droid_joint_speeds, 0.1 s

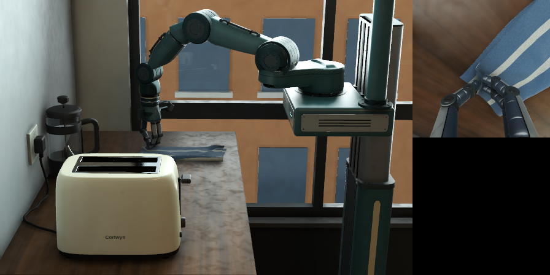R joints -19 45 66 73 0 41 -160, 559 -125 24, 0 0 -100, -70 72 0, 1, tips 0 -9 122, 10 7 123, -10 7 123. Torso joints 831. Camera 401 1898 724, -1 -95 -32, -100 1 1

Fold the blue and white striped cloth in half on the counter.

[0.00, 0.00, 0.00, 0.00, 0.00, 0.00, 0.00, 0.76, 0.000, 0.000, 0.000, 0.000, 0.000, 0.000, 0.000, 0.000, 0.000, 0.000]
